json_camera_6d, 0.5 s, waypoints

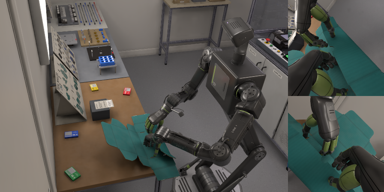R 56 211 1780, -20 85 49, -81 14 -57, 24, tips 15 27 125, 21 66 126, 4 66 125, -12 66 122, -28 68 110. L 51 300 1705, -17 85 51, 26 53 -80, 63, tips 15 -8 125, 22 -86 125, 4 -86 125, -12 -87 121, -27 -88 110. Base. Camera 1278, 4 -80 -60
{"right": {"position": [0.056, 0.211, 1.780], "rotation": [0.548, 0.514, -0.660, -0.812, 0.141, -0.566], "gripper": 0.024, "thumb": [0.015, 0.027, 0.125], "index": [0.021, 0.066, 0.126], "middle": [0.004, 0.066, 0.125], "ring": [-0.012, 0.066, 0.122], "little": [-0.028, 0.068, 0.110]}, "left": {"position": [0.051, 0.300, 1.705], "rotation": [0.951, 0.005, 0.309, 0.259, 0.534, -0.805], "gripper": 0.063, "thumb": [0.015, -0.008, 0.125], "index": [0.022, -0.086, 0.125], "middle": [0.004, -0.086, 0.125], "ring": [-0.012, -0.087, 0.121], "little": [-0.027, -0.088, 0.110]}, "base": [0.000, 0.000, 0.000]}

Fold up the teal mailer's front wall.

{"right": {"position": [0.083, 0.186, 1.771], "rotation": [0.605, 0.494, -0.624, -0.716, -0.007, -0.698], "gripper": 0.048, "thumb": [0.014, 0.010, 0.124], "index": [0.021, 0.075, 0.126], "middle": [0.004, 0.075, 0.125], "ring": [-0.012, 0.075, 0.122], "little": [-0.028, 0.078, 0.110]}, "left": {"position": [0.053, 0.312, 1.711], "rotation": [0.898, 0.095, 0.429, 0.332, 0.492, -0.805], "gripper": 0.065, "thumb": [0.015, -0.007, 0.124], "index": [0.022, -0.088, 0.125], "middle": [0.004, -0.086, 0.125], "ring": [-0.012, -0.087, 0.121], "little": [-0.027, -0.089, 0.109]}, "base": [0.000, 0.000, 0.000]}
